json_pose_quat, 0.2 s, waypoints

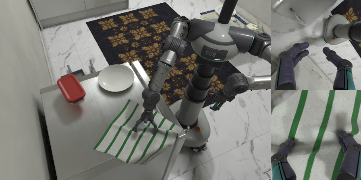R 518 -193 16, 51 7 -86, 20 -98 5, 76, tips 0 -44 95, 8 42 97, -8 43 96. L 329 60 97, 1 -25 -97, -100 -4 0, 22, tips 0 17 96, 8 -16 96, -8 -16 96. Camera 934 -80 860, -58 -22 -79, -36 93 0
{"right": {"position": [0.518, -0.193, 0.016], "rotation": [0.005, -0.958, -0.104, -0.268], "gripper": 0.076, "thumb": [0.000, -0.044, 0.095], "index": [0.008, 0.042, 0.097], "middle": [-0.008, 0.043, 0.096]}, "left": {"position": [0.329, 0.060, 0.097], "rotation": [0.087, 0.716, -0.687, 0.089], "gripper": 0.022, "thumb": [0.000, 0.017, 0.096], "index": [0.008, -0.016, 0.096], "middle": [-0.008, -0.016, 0.096]}}

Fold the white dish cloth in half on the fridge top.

{"right": {"position": [0.517, -0.193, 0.025], "rotation": [0.002, -0.958, -0.113, -0.265], "gripper": 0.074, "thumb": [0.000, -0.042, 0.096], "middle": [-0.008, 0.044, 0.096]}, "left": {"thumb": [0.000, 0.017, 0.097], "index": [0.008, -0.017, 0.096], "middle": [-0.008, -0.017, 0.096]}}
